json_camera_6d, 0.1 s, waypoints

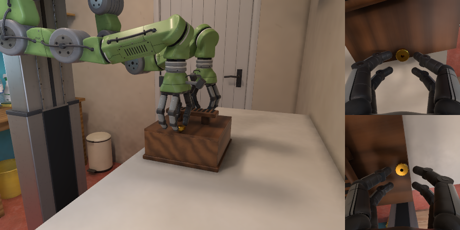R 8 23 712, -1 97 26, -50 22 -84, 40, tips 18 -28 147, 18 28 146, -18 28 147, -18 -28 147. L 114 -27 910, 0 97 26, -81 -15 57, 40, tips 18 28 146, 18 -28 147, -18 -28 147, -18 28 146. Base. Camera 333, 0 -97 -26
{"right": {"position": [0.008, 0.023, 0.712], "rotation": [0.864, 0.136, -0.486, -0.504, 0.218, -0.835], "gripper": 0.040, "thumb": [0.018, -0.028, 0.147], "index": [0.018, 0.028, 0.146], "middle": [-0.018, 0.028, 0.147], "ring": [-0.018, -0.028, 0.147]}, "left": {"position": [0.114, -0.027, 0.910], "rotation": [-0.586, 0.209, -0.783, -0.810, -0.154, 0.565], "gripper": 0.040, "thumb": [0.018, 0.028, 0.146], "index": [0.018, -0.028, 0.147], "middle": [-0.018, -0.028, 0.147], "ring": [-0.018, 0.028, 0.146]}, "base": [0.000, 0.000, 0.000]}

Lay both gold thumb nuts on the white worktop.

{"right": {"position": [0.014, 0.022, 0.718], "rotation": [0.576, 0.211, -0.790, -0.817, 0.146, -0.557], "gripper": 0.040, "thumb": [0.018, -0.029, 0.147], "index": [0.018, 0.029, 0.146], "middle": [-0.018, 0.028, 0.147], "ring": [-0.018, -0.028, 0.147]}, "left": {"position": [0.120, -0.026, 0.905], "rotation": [-0.869, 0.129, -0.478, -0.495, -0.219, 0.841], "gripper": 0.039, "thumb": [0.018, 0.029, 0.146], "index": [0.018, -0.028, 0.146], "middle": [-0.018, -0.028, 0.147], "ring": [-0.018, 0.028, 0.146]}, "base": [0.000, 0.000, 0.000]}
